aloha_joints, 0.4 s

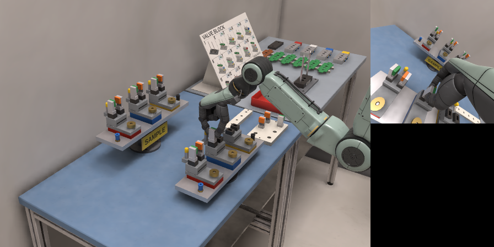R joints 16 3 117 1 -83 -1, 564 -117 1027, 0 0 -100, 97 -26 0, 5, tips 21 39 148, 21 73 150, 9 54 76, -13 51 68. Torso joints 806. Base. Camera 228 1074 1763, 29 -82 -50, -94 -34 0
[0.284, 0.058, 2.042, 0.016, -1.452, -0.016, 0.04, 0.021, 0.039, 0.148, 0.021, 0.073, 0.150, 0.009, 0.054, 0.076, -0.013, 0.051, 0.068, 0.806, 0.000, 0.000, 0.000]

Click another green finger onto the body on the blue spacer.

[0.283, 0.054, 2.025, 0.015, -1.434, -0.016, 0.00, 0.025, 0.073, 0.134, 0.028, 0.039, 0.134, 0.008, 0.054, 0.075, -0.013, 0.051, 0.068, 0.805, 0.000, 0.000, 0.000]
